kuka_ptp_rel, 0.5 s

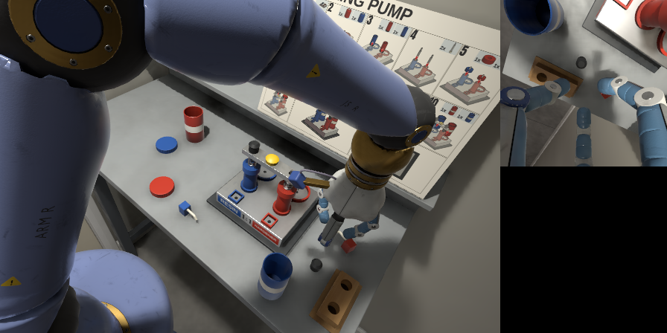R joints 21 21 -14 101 6 60 -32, 435 -239 146, 0 1 -100, 99 -10 0, 37, tips 0 -26 146, 23 13 147, -23 13 146. Torso joints 530. Base. Camera 105 -231 589, 61 32 -73, 54 -84 8

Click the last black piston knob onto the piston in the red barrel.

PTP_REL {A1 1.61, A2 6.91, A3 1.24, A4 4.98, A5 2.33, A6 -11.71, A7 -2.39}
GRIP(36.8)
